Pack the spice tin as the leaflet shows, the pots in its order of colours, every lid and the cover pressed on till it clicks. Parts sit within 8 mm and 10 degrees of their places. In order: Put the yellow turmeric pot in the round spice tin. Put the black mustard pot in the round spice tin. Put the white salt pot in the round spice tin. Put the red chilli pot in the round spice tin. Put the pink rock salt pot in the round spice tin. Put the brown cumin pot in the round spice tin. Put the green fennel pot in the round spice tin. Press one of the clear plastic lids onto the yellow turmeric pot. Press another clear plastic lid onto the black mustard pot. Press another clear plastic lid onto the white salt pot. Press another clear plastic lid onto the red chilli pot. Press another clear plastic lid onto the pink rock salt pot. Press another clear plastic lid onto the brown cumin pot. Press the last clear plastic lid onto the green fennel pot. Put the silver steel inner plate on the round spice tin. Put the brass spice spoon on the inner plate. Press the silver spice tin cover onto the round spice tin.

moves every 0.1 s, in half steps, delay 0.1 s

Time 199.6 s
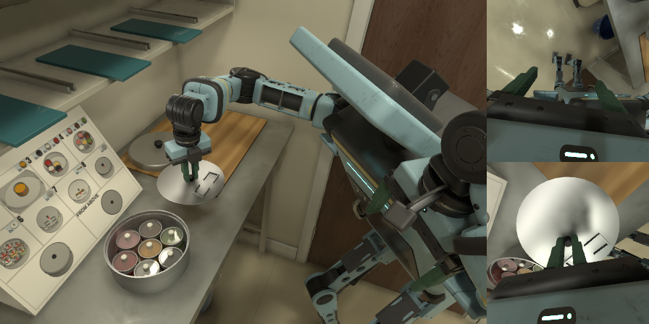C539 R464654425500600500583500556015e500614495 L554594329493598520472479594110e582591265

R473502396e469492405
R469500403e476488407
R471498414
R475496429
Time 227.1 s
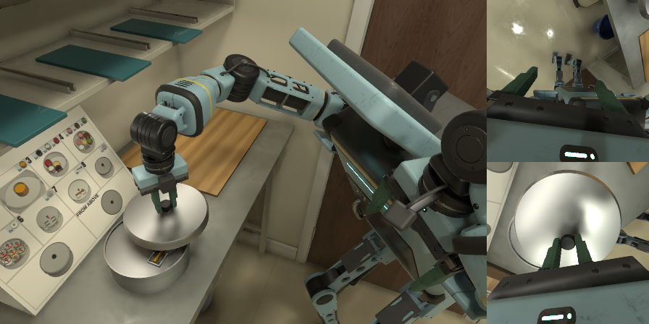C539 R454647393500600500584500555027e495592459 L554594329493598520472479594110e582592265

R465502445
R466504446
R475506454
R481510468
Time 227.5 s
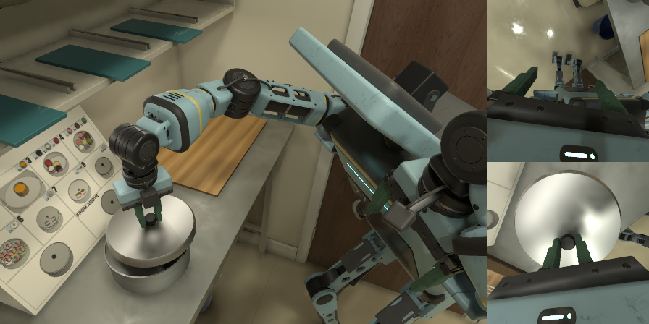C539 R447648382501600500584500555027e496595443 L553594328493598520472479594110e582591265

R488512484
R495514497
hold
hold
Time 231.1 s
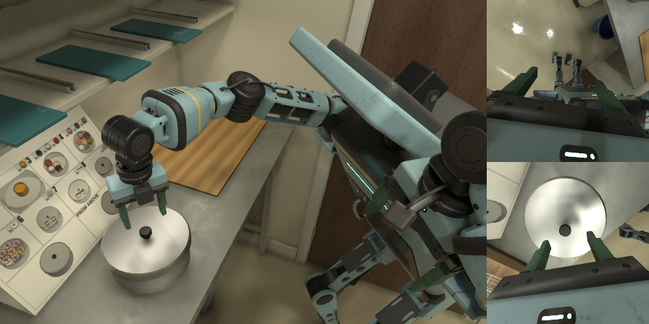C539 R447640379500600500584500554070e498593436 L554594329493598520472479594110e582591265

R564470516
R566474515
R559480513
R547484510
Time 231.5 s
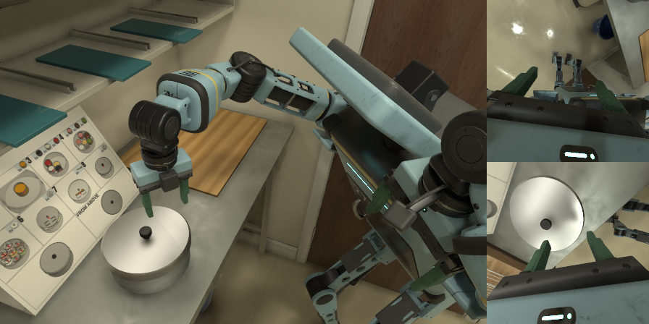C539 R461633382499600500584501554070e498586448 L554594329493598520472479594110e582591265

R531490508
R517496504
R508498502
hold
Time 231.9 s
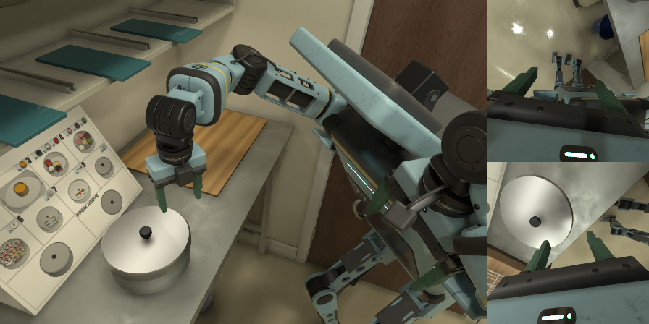C539 R467632383500600500584500554070e499583453 L554594329493598520472479594110e582591265

R502500500
R502500500
hold
hold
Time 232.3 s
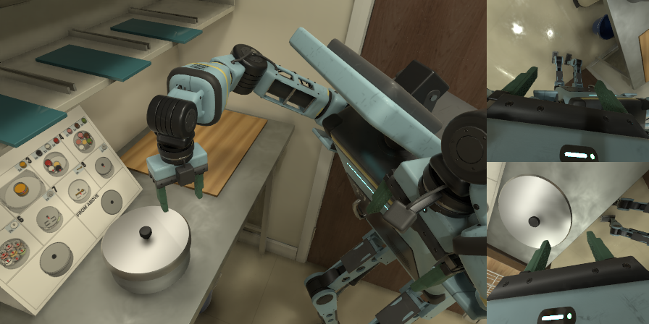C539 R467632383500600500584500554070e499583453 L554594329493598520472479594110e582591265

hold
hold
hold
hold
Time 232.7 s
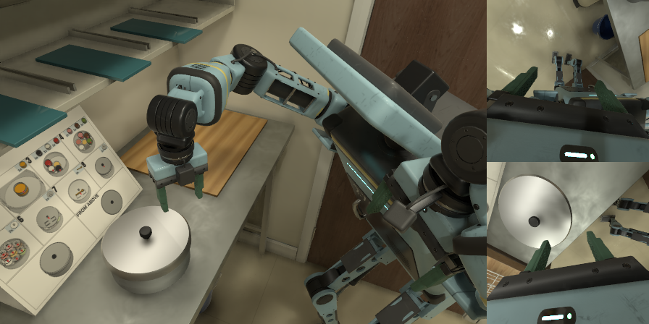C539 R467631383500600500584500554070e499583453 L554594329493598520472479594110e582591265

done
